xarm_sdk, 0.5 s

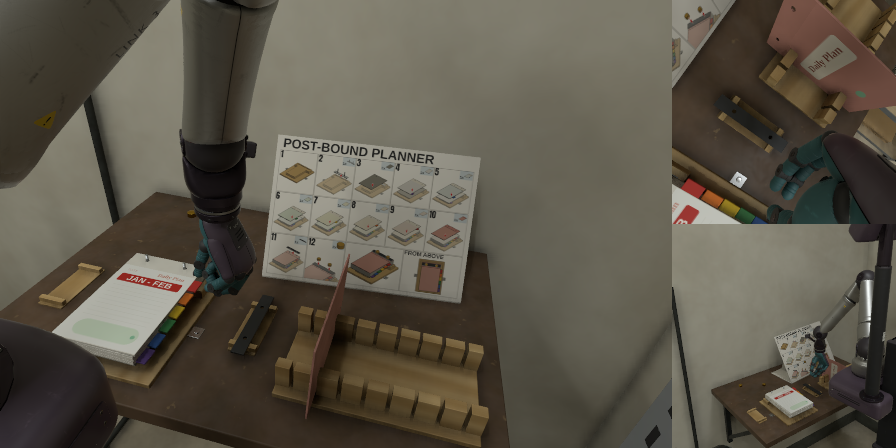R 427 -44 157, 5 61 -79, -8 -78 -61, 11, tips 15 34 124, 24 60 125, 6 60 125, -10 41 61, -22 39 56. Base. Camera -56 -287 592, 84 9 -53, 15 -99 7
arm.set_servo_cartesian([427.0, -43.8, 156.7, -142.1, 0.8, -5.4])
arm.set_gripper_position(98)
arm.move_thumb(14.8, 34.3, 124.0)
arm.move_index(23.5, 60.3, 125.1)
arm.move_middle(6.2, 60.5, 125.5)
arm.move_ring(-10.0, 41.2, 61.1)
arm.move_little(-21.5, 39.3, 56.0)
base.move(0.0, 0.0, 0.0)

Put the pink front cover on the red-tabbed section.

arm.set_servo_cartesian([431.7, -147.0, 223.4, -165.6, 0.2, -5.1])
arm.set_gripper_position(105)
arm.move_thumb(14.8, 33.8, 124.0)
arm.move_index(23.6, 60.8, 125.5)
arm.move_middle(6.2, 61.0, 125.6)
arm.move_ring(-10.0, 41.0, 65.2)
arm.move_little(-20.9, 39.0, 59.1)
base.move(0.0, -0.2, 0.0)
